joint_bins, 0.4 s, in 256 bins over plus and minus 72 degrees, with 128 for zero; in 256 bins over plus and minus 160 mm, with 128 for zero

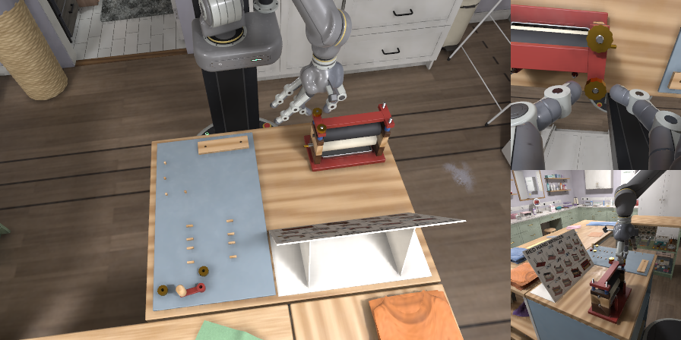R joints -14 11 20 120 -20 58 110, 423 238 204, -1 1 -100, 2 -100 -1, 33, tips 0 -29 176, 30 122 160, 0 27 178, -30 122 159. Torso joints 806. Base. Camera 1158 -5 1055, -54 4 -84, 13 99 -4

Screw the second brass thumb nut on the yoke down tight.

135 129 136 127 124 129 55 56 128 128 128 128 130 126 128 128 128 128 128 128 128 128 128 128
